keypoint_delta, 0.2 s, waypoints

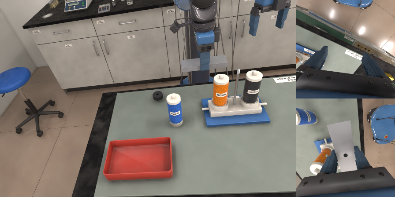R 119 428 622, 0 100 0, 4 0 100, 46. L 362 398 738, 0 100 0, 97 0 24, 94. Camera 594, -11 67 74, 99 17 0

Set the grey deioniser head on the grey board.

R485520509500501511499500490 L500500500
